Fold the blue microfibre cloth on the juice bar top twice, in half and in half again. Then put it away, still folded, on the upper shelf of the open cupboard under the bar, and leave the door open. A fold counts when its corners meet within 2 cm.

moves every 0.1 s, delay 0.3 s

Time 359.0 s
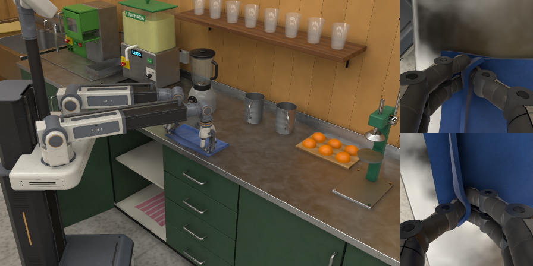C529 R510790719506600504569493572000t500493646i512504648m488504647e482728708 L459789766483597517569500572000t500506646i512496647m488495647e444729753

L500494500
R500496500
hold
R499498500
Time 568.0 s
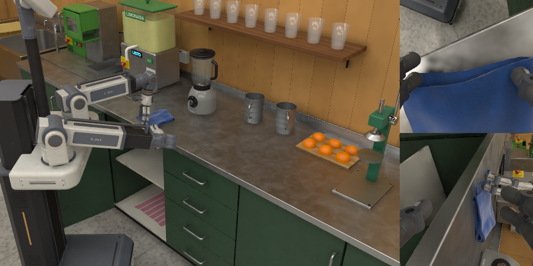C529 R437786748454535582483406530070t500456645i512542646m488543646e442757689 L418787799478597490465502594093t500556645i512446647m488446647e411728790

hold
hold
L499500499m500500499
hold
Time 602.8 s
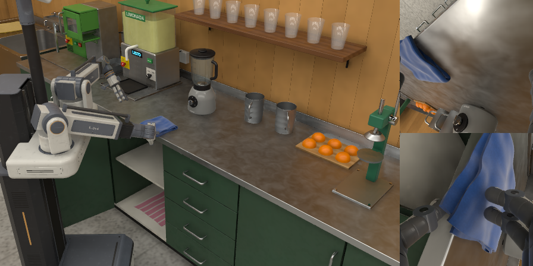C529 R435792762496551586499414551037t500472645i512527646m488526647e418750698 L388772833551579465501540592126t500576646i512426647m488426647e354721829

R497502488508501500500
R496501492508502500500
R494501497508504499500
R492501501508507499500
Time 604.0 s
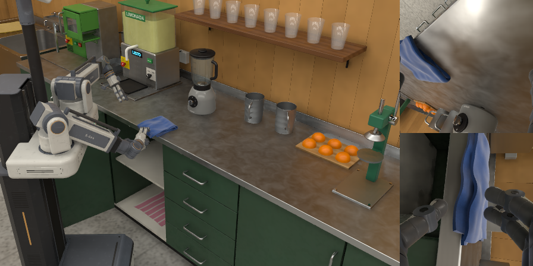C529 R427793762517519597501402519037t500472645i512527646m488526647e401765691 L388772833551579465501540592126t500576646i512426647m488426647e354721829

R493500505508508498500
R496500502507507499500
R498499500504504500500
hold
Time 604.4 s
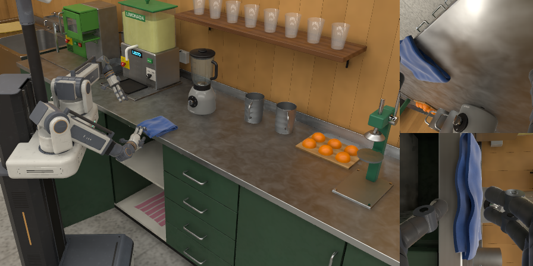C529 R423793765529506595500400507037t500472645i512527646m488526647e392771695 L388772833551579465501540592126t500576646i512426647m488426647e354721829

hold
R501499501500503500500
R501500502500506500500
R501500504500507500500
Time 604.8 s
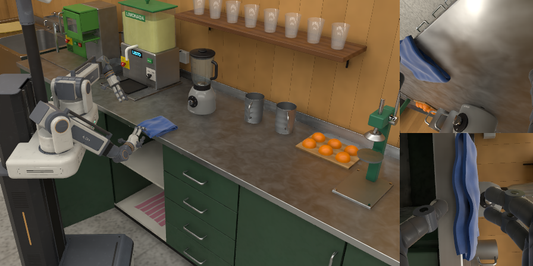C529 R422793766534502594500400502037t500472645i512527646m488526647e388774696 L388772833551579465501540592126t500576646i512426647m488426647e354721829

R502500505499507501500
R503499506
R503499506
R504499508
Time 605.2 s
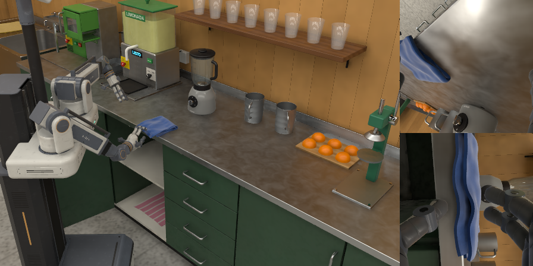C529 R423794767543503590501400502037t500472645i512527646m488526647e385774699 L388772833551579465501540592126t500576646i512426647m488426647e354721829

R504499508
R504496508
R504493506
R502494503
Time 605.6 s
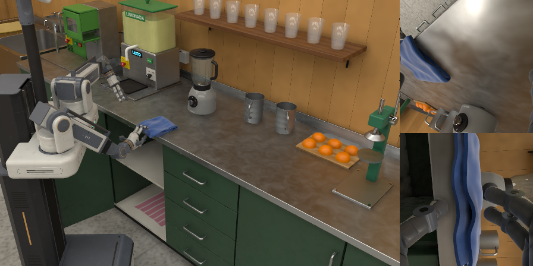C529 R425794771544503590501400503037t500472645i512527646m488526647e386774702 L388772833551579465501540592126t500576646i512426647m488426647e354721829

hold
hold
hold
R501496499t500504500i500496500m500495500
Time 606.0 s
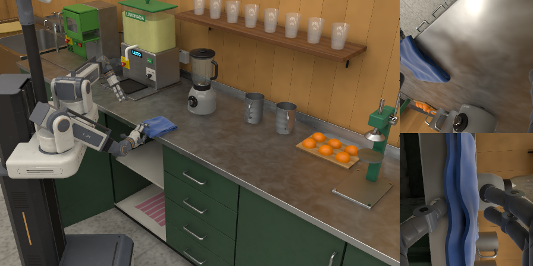C529 R426792773544503590501400503037t500472645i512527646m488526647e387773704 L388772833551579465501540592126t500576646i512426647m488426647e354721829

R501492500
R501492500m500495500
R501494501t500504500i500496500m500495500
R501496501i500496500m500495500
R501498502t500504500m500495500
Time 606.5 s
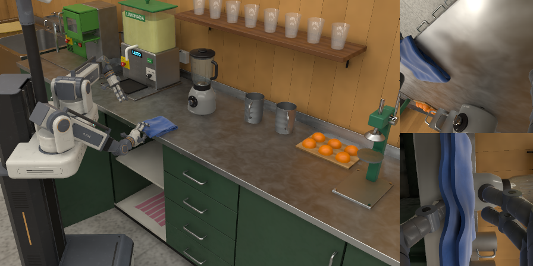C529 R426790773544503590501400503031t500475645i512524646m488522647e387771704 L388772833551579465501540592126t500576646i512426647m488426647e354721829

R502499502i500496500m500495500
R501501501t500504501i500496501m500495500
R500502500t500503501m500495500
Rt500503501i500496500m500495500
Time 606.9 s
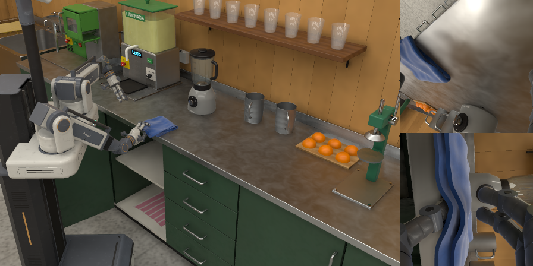C529 R427789774544503590501400503021t500480645i512519646m488516647e388770705 L388772833551579465501540592126t500576646i512426647m488426647e354721829

Rt500504500i500494500m500495500
R500500499t500505500i500494500m500495500
Rt500505500i500495500m500495500
Rt500505500i500494500m500495500
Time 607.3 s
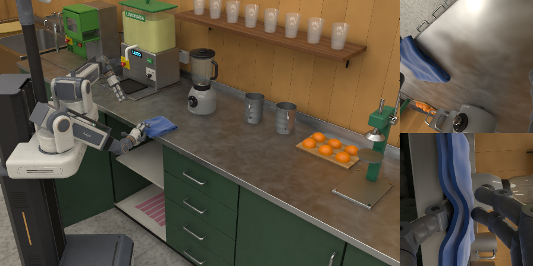C529 R427790774544503590501400503012t500484646i512515647m488511647e388771705 L388772833551579465501540592126t500576646i512426647m488426647e354721829

Rt500505500i500494500m500494500
Rt500506500i500494500m500493500
Rt500506499i500493499m500492498
Rt500502499i500492499m500493498
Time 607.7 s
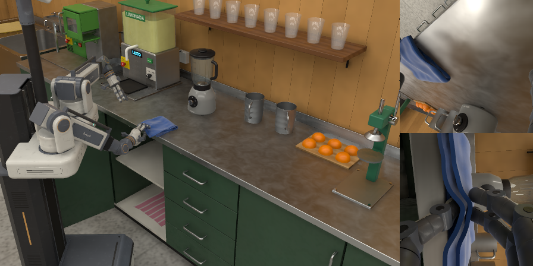C529 R427790774544503590501400503003t500488646i512509647m488508648e388771705 L388772833551579465501540592126t500576646i512426647m488426647e354721829

Rt500507497i500494498m500492497
Rt500516492i500488494m500486493
Rt500525488i500483491m500480490
R502494501499500501500t500527485i500481489m500478488
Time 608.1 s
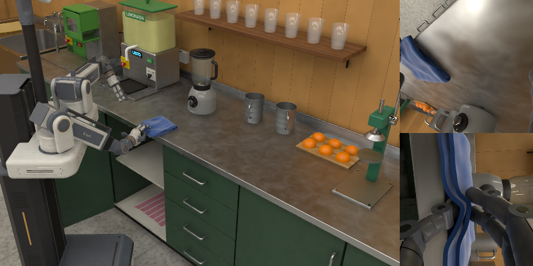C529 R427790774544503590501400503001t500487647i512506648m488506649e388771705 L388772833551579465501540592126t500576646i512426647m488426647e354721829

R503486502498499503500t500526486i500482490
R506480506496498505500
R510476510494497508500
R512474513493496510500
R513473513492496511500
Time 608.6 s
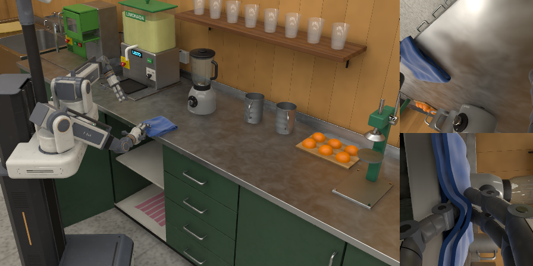C529 R428787775543506590504400505000t500489646i512505647m488505648e389765705 L388772833551579465501540592126t500576646i512426647m488426647e354721829

R514474513491497511500m500479489
R513474512491497510500
R512473512491497510500
R512472512491497511500
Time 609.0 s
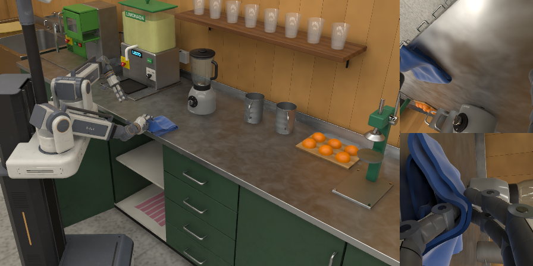C529 R433777781536522591518403517000t500489646i512505647m488505648e397749710 L388772833551579465501540592126t500576646i512426647m488426647e353721829

R512470512490498512500
R511469510488498513500
R510467509488498513500
R508467507488498513500
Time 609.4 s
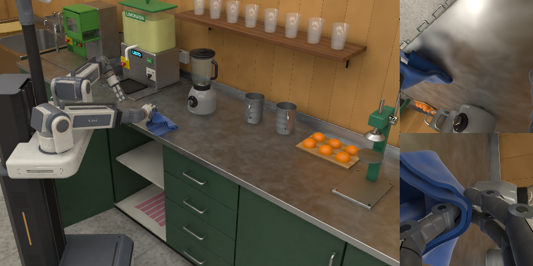C529 R438766786528539588531410530000t500489646i512505647m488504648e405733716 L388772833551579465501540592126t500576646i512426647m488426647e354721829

R506466505488498512500
R504466504489499511500
R503467503489499511500
R502474503489498512500
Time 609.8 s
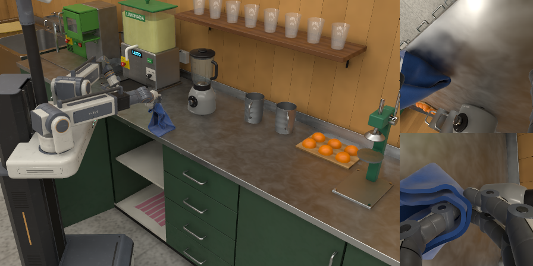C529 R442752790516558580545424546000t500489646i512504646m488504648e415713724 L388772833551579465501540592126t500576646i512426647m488426647e354721829

R502481502489498511500
R501489500493499507500
R500494499
R499498499500500501500
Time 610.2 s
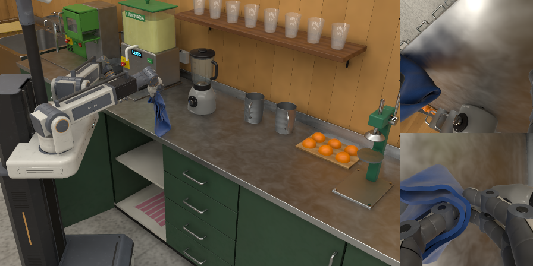C529 R443742791506571570554439557000t500489647i512504646m488504647e422701730 L388772833551579465501540592126t500576646i512426647m488426647e354721829

hold
hold
hold
hold
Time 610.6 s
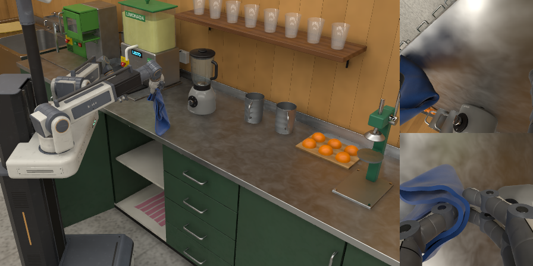C529 R443739792501575566558446561000t500489647i512504646m488504647e425696734 L388772833551579465501540592126t500576646i512426647m488426647e354721829

hold
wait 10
R499492497499499501500
R497484496498499502500
R495475495497500503500
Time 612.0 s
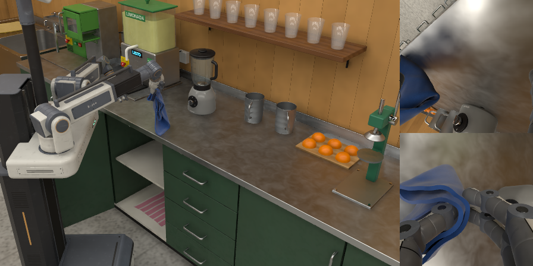C529 R443739792500575566558446561000t500489647i512504646m488504647e425696734 L388772833551579465501540592126t500576646i512426647m488426647e354721829

R494468493497500503500
R493466492498500502500
R493468492498499502500
R492471492498499502500
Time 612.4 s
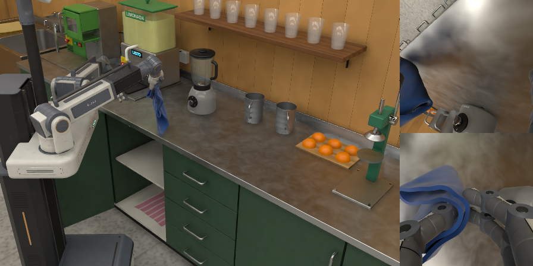C529 R442730790497578563559451563000t500489647i512504646m488504647e425687734 L388772833551579465501540592126t500576646i512426647m488426647e354721829

R492472491
R491473490499500501500
R491475489
R491477490499500501500
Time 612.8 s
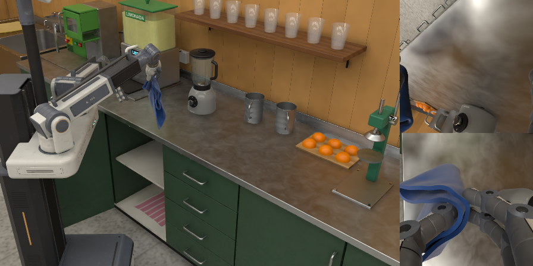C529 R438718787495579561560453565000t500489647i512504646m488504647e424677732 L388772833551579465501540592126t500576646i512426647m488426647e354721829

R492479491
R494484493499500501500
R496489494
R498494497500500501500
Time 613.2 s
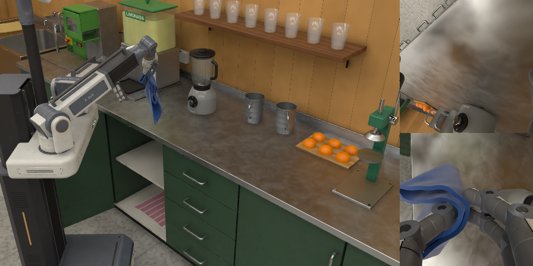C529 R435709783495580560560455566000t500489647i512504646m488504647e422670730 L388772833551579465501540592126t500576646i512426647m488426647e354721829

R499497498500500501500
hold
hold
hold
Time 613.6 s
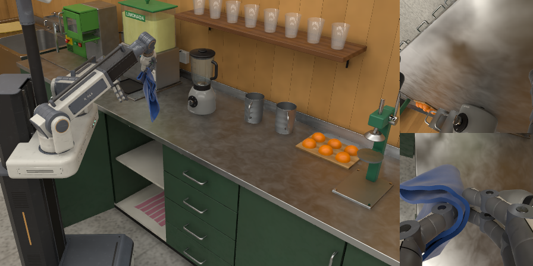C529 R434705782494580560561456566000t500489647i512504646m488504647e421666729 L388772833551579465501540592126t500576646i512426647m488426647e354721829

hold
hold
hold
hold
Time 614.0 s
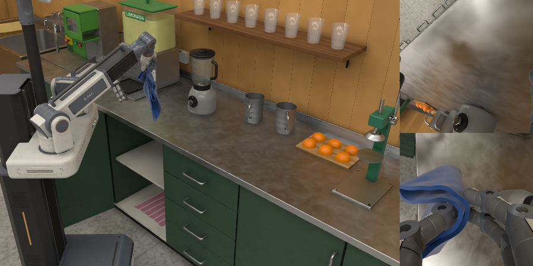C529 R434705782494580559561456566000t500489647i512504646m488504647e421666729 L388772833551579465501540592126t500576646i512426647m488426647e354721829

hold
hold
hold
hold
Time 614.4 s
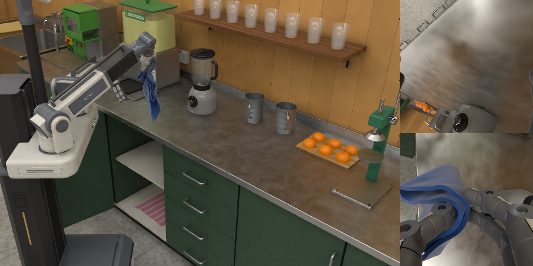C529 R434705782494580559561456566000t500489647i512504646m488504647e421666729 L388772833551579465501540592126t500576646i512426647m488426647e354721829

hold
hold
hold
hold
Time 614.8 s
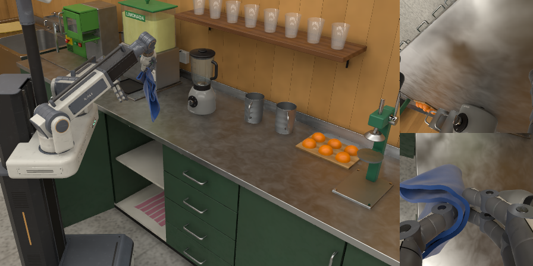C529 R434705782494580559561456566000t500489647i512504646m488504647e421666729 L388772833551579465501540592126t500576646i512426647m488426647e354721829

hold
hold
R494500493498500502500
R488501487496500504500
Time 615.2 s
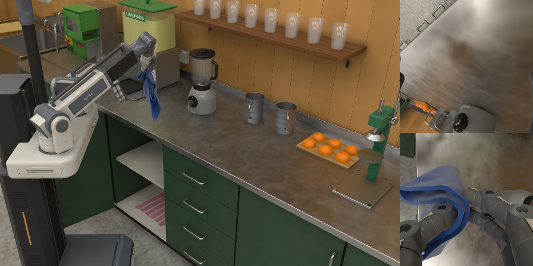C529 R434705782494580559561456566000t500489647i512504646m488504647e421666729 L388772833551579465501540592126t500576646i512426647m488426647e354721829

R480502479495500505500
R474503472494500505500
R471504469494500506500
R472506470494500506500
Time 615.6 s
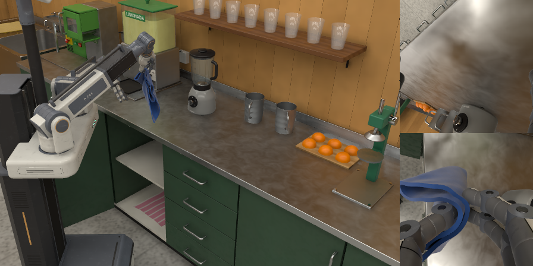C529 R429706777490582556563462568000t500489647i512504646m488504647e419666727 L388772833551579465501540592126t500576646i512426647m488426647e354721829

R478507475494500505500
R484508482495500505500
R491513490496499504500
R496518496
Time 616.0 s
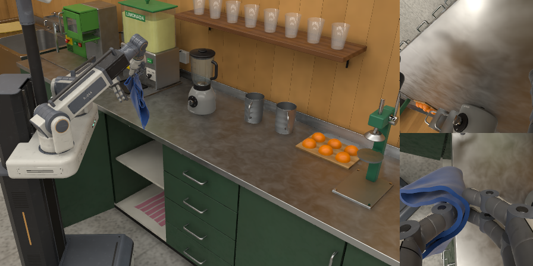C529 R418709765484586549566472570000t500489647i512504646m488504647e411667719 L388772833551579465501540592126t500576646i512426647m488426647e354721829

R498526498499500501500
R499533498499500501500
R499539498499500501500
R500543498499500501500
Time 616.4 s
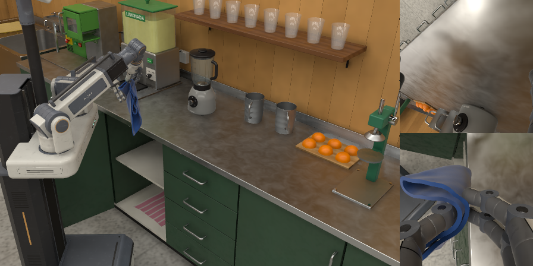C529 R415717763481587546566477571000t500489647i512504646m488504647e410674718 L388772833551579465501540592126t500576646i512426647m488426647e354721829

R500546498499500501500
R500546498
R499545498499501501500
R499542499
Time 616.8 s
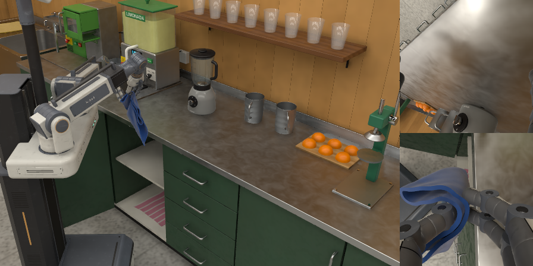C529 R415733762479587544566480572000t500489647i512504646m488504647e410685718 L388772833551579465501540592126t500576646i512426647m488426647e354721829

R500537499499500500500
R501532499499500500500
R504527503500500500500
R508524508501500498500
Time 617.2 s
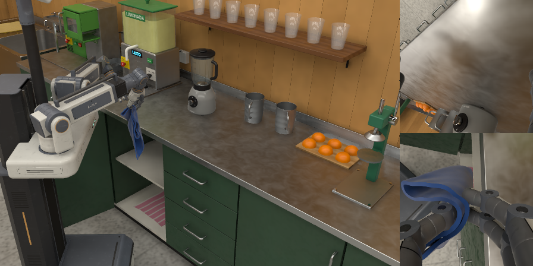C529 R415753762478587543567481572000t500489647i512504646m488504647e410700718 L388772833551579465501540592126t500576646i512426647m488426647e354721829

R515521515502500497500
R520518520503500498500
R523513523503501498500
R523509523502501497500
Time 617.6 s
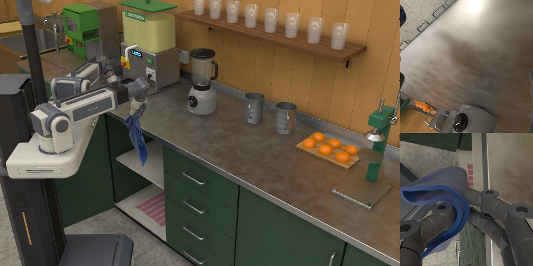C529 R417765765479587544566480572000t500489647i512504646m488504647e411710720 L388772833551579465501540592126t500576646i512426647m488426647e354721829

R523503523503500497500
R523500523504500497500
R524498524504500497500
R525497526503500496500
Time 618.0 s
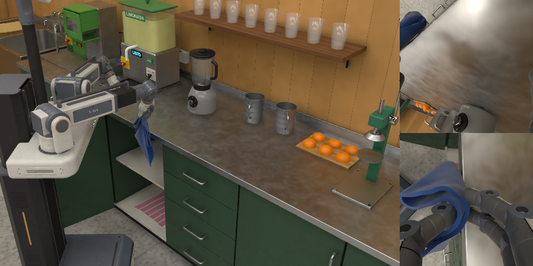C529 R428771776482586547566474571000t500489647i512504646m488504647e421716729 L388772833551579465501540592126t500576646i512426647m488426647e354721829

R526497527503500496500
R527497527504501496500
R526497525504501497500
R524497523504500497500
